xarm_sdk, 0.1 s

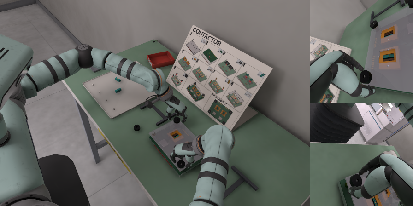R 513 -154 920, -1 1 -100, -56 83 1, 21, tips 13 16 105, 13 63 105, 5 36 62. L 615 21 917, 0 0 -100, -71 70 0, 27, tips 13 -12 105, 12 -66 106, 6 -36 62. Base. Camera 211 -488 1647, 36 61 -70, 86 -51 0
right.set_servo_cartesian([512.7, -154.0, 920.5, 179.4, 0.0, -145.7])
right.set_gripper_position(218)
right.move_thumb(12.6, 16.2, 104.9)
right.move_index(12.5, 62.9, 105.4)
right.move_middle(4.9, 36.0, 61.8)
left.set_servo_cartesian([615.1, 21.4, 916.9, -179.8, 0.2, -134.4])
left.set_gripper_position(286)
left.move_thumb(12.7, -11.7, 104.7)
left.move_index(12.2, -66.2, 105.5)
left.move_middle(5.6, -36.5, 61.8)
base.move(0.0, 0.0, 0.0)

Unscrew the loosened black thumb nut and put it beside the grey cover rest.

right.set_servo_cartesian([512.5, -154.8, 920.9, 179.3, 0.0, -160.2])
right.set_gripper_position(219)
right.move_index(12.4, 62.4, 105.7)
right.move_middle(4.8, 36.1, 61.3)
left.set_servo_cartesian([614.8, 21.1, 917.2, -179.9, 0.2, -134.4])
left.set_gripper_position(291)
left.move_thumb(12.8, -12.1, 104.7)
left.move_index(12.3, -65.6, 105.5)
left.move_middle(5.6, -36.5, 61.9)
base.move(0.1, -0.1, 0.0)
